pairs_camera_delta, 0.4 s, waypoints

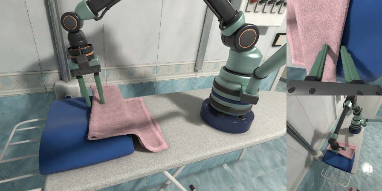R -152 18 534, 11 87 49, -96 21 -16, 31. Camera 1244, 5 -88 -47

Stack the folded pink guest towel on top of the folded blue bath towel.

position x=+0 y=+0 z=+0 rotation rx=+0.0 ry=-0.1 rz=+0.0 grip=-3
